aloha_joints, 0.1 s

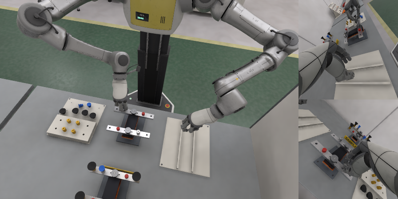R joints 81 41 -120 130 14 -72 123, 493 -49 124, 1 0 -100, 98 21 2, 9, tips 16 38 134, 26 63 136, 7 63 134, -11 47 60. L joints 36 74 -54 117 88 -43 -26, 540 296 134, 0 0 -100, -37 93 0, 40, tips 14 -23 134, 26 -79 135, 7 -79 135, -11 -43 71. Torso joints 881. Base. Camera 968 138 860, -59 -8 -80, -20 98 5
[0.626, 1.290, -0.937, 2.042, 1.527, -0.759, -0.462, 0.38, 0.014, -0.023, 0.134, 0.026, -0.079, 0.135, 0.007, -0.079, 0.135, -0.011, -0.043, 0.071, 1.418, 0.711, -2.089, 2.272, 0.246, -1.255, 2.153, 0.09, 0.016, 0.038, 0.134, 0.026, 0.063, 0.136, 0.007, 0.063, 0.134, -0.011, 0.047, 0.060, 0.881, 0.000, 0.000, 0.000]

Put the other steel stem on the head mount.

[0.626, 1.290, -0.937, 2.042, 1.528, -0.759, -0.462, 0.38, 0.014, -0.023, 0.134, 0.026, -0.079, 0.135, 0.007, -0.079, 0.135, -0.011, -0.043, 0.071, 1.404, 0.705, -2.092, 2.264, 0.228, -1.261, 2.157, 0.00, 0.015, 0.052, 0.130, 0.024, 0.054, 0.132, 0.006, 0.057, 0.132, -0.011, 0.046, 0.060, 0.881, 0.000, 0.000, 0.000]
